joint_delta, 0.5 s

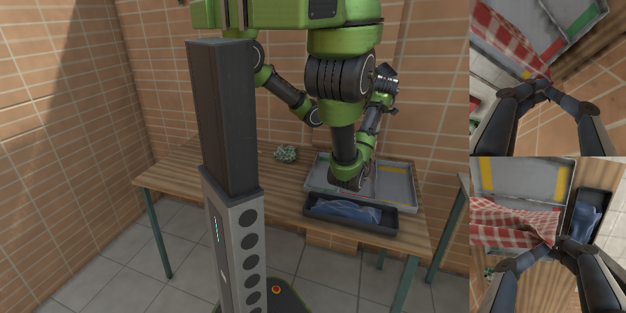R joints -23 19 115 18 -97 160, 525 3 285, 0 0 -100, -63 -78 0, 0, tips 0 -5 142, 12 6 144, -12 6 144. L joints -13 42 74 -43 -103 -100, 724 157 285, 17 -1 -98, 19 98 2, 0, tips 0 4 141, 12 -6 144, -12 -7 144. Torso joints 739. Base. Camera -382 -661 771, 36 81 -47, 89 -45 -8

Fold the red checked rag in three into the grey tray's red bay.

R500506504500490503501t500516491i500486494m500488494 L500504504498494494500t500486492i500513494m500513494 T452 B500500500
